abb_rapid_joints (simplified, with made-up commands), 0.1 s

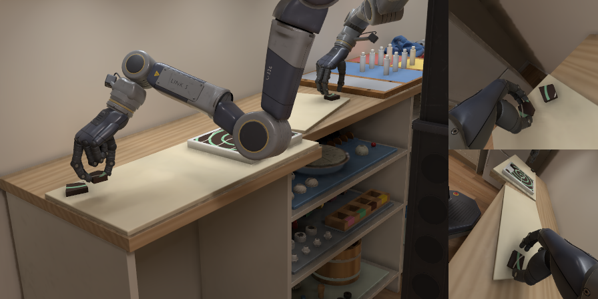R joints 47 69 -9 2 41 -93 -127, 484 -503 45, 1 1 -100, 24 97 1, 48, tips 15 16 125, 23 78 126, 6 78 125, -10 40 66, -21 39 59. L joints 51 22 -38 89 -20 -88 61, 455 457 70, 1 2 -100, -22 -97 -2, 30, tips 15 -23 124, 24 -69 126, 7 -69 125, -10 -42 57, -22 -42 51. Torso joints 695. Base. Camera -543 1140 532, 64 -69 -34, -74 -67 -4
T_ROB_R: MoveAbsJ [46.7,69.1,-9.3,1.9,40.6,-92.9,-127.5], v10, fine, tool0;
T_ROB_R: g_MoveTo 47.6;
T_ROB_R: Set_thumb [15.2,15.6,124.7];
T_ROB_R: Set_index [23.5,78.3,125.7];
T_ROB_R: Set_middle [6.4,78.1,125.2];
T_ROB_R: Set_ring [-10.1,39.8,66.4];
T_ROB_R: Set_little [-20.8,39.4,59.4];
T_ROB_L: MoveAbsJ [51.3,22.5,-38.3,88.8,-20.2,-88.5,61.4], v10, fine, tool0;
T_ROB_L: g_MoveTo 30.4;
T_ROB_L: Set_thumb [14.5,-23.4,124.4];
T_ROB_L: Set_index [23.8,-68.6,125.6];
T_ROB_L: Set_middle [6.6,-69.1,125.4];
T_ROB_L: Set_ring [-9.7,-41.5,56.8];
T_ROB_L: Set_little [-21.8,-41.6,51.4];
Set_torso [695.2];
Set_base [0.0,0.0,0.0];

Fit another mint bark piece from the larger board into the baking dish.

T_ROB_R: g_MoveTo 47.8;
T_ROB_R: Set_thumb [15.1,15.3,124.7];
T_ROB_R: Set_index [23.5,78.1,125.7];
T_ROB_R: Set_middle [6.5,78.0,125.2];
T_ROB_R: Set_ring [-10.2,39.7,66.5];
T_ROB_R: Set_little [-20.6,39.4,59.5];
T_ROB_L: MoveAbsJ [47.7,20.0,-39.4,93.4,-23.1,-94.2,64.8], v300, fine, tool0;
T_ROB_L: g_MoveTo 15.4;
T_ROB_L: Set_thumb [15.6,-33.3,122.6];
T_ROB_L: Set_index [23.0,-62.7,124.6];
T_ROB_L: Set_middle [6.4,-65.9,124.1];
T_ROB_L: Set_ring [-9.8,-42.0,56.4];
T_ROB_L: Set_little [-21.6,-41.5,50.9];
Set_base [-0.2,0.0,0.0];
